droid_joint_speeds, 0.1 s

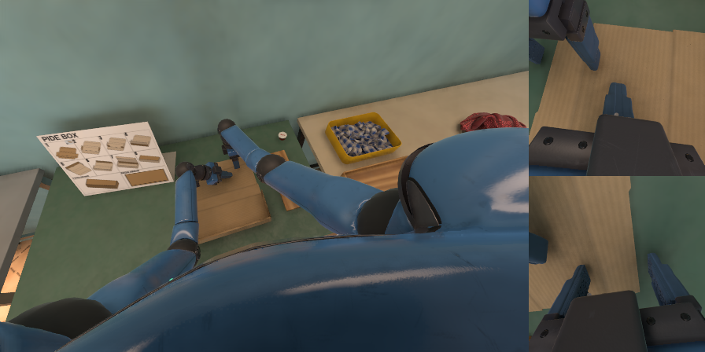R joints -18 45 37 1 -85 -72, 632 -33 22, -5 0 -100, 100 -1 -5, 80. L joints -6 15 78 42 -82 -90, 548 18 28, 10 -68 -73, -99 0 -14, 0. Torso joints 692. Base. Camera 92 -20 799, 45 -15 -88, -31 -95 0

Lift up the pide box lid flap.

[0.00, 0.03, -0.06, 0.00, 0.03, 0.00, 0.15, 0.00, 0.04, -0.21, 0.02, 0.12, -0.11, 1.00, 0.000, 0.000, 0.000, 0.00]
